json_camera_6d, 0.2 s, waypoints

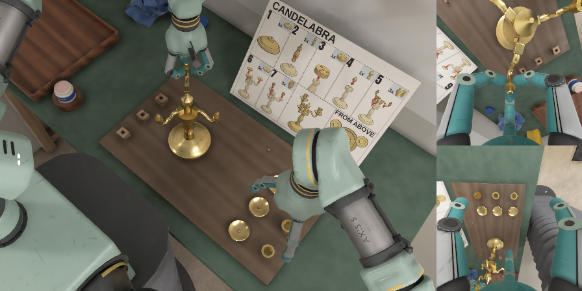R 136 127 776, -3 47 88, -93 30 -20, 142, tips 0 -82 147, 70 41 146, -71 41 147. L -76 -181 1003, -5 54 84, -70 58 -41, 12, tips 0 15 131, 13 -6 131, -12 -5 131. Base. Camera 1011, 3 -47 -88
{"right": {"position": [0.136, 0.127, 0.776], "rotation": [0.360, 0.828, -0.431, -0.932, 0.303, -0.197], "gripper": 0.142, "thumb": [0.000, -0.082, 0.147], "index": [0.070, 0.041, 0.146], "middle": [-0.071, 0.041, 0.147]}, "left": {"position": [-0.076, -0.181, 1.003], "rotation": [0.711, 0.611, -0.349, -0.702, 0.581, -0.412], "gripper": 0.012, "thumb": [0.000, 0.015, 0.131], "index": [0.013, -0.006, 0.131], "middle": [-0.012, -0.005, 0.131]}, "base": [0.000, 0.000, 0.000]}

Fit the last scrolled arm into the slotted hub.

{"right": {"position": [0.135, 0.127, 0.776], "rotation": [0.360, 0.828, -0.430, -0.932, 0.303, -0.197], "gripper": 0.142, "thumb": [0.000, -0.082, 0.147], "index": [0.071, 0.041, 0.146], "middle": [-0.071, 0.041, 0.146]}, "left": {"position": [-0.076, -0.174, 1.007], "rotation": [0.725, 0.597, -0.344, -0.687, 0.592, -0.422], "gripper": 0.000, "thumb": [0.000, 0.003, 0.122], "index": [-0.001, 0.005, 0.119], "middle": [0.000, 0.003, 0.123]}, "base": [0.000, 0.000, 0.000]}
